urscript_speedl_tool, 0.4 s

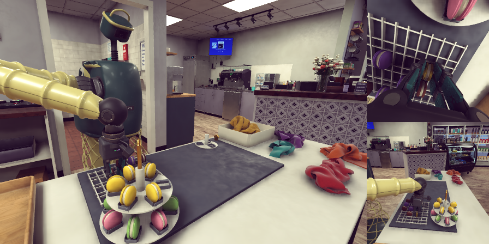R -222 332 532, -6 99 8, -79 0 -61, 21. Camera 1180, 1 24 97, 100 -2 0

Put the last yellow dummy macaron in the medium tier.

speedl(in_tool([0.004, -0.004, -0.078, -0.01, 0.00, -0.09]), a=5)
rq_move(255)
